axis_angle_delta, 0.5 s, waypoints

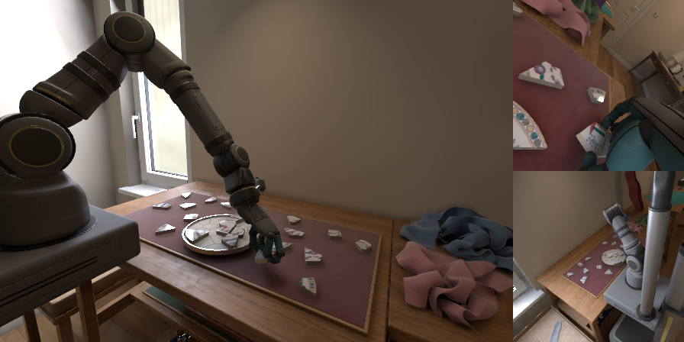R 290 -331 813, 0 0 -100, -39 -92 0, 18, tips 14 18 91, 14 61 91, 5 38 53. Base. Camera -101 -534 1096, 85 49 -22, 50 -87 1

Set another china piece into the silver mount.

position: 2.1 6.3 1.4; rotation: -0.64 0.20 0.74 5.8; gripper: 0.3; thumb: 0.0 0.6 -0.2; index: 0.1 -0.5 -0.2; middle: 0.0 0.0 0.0
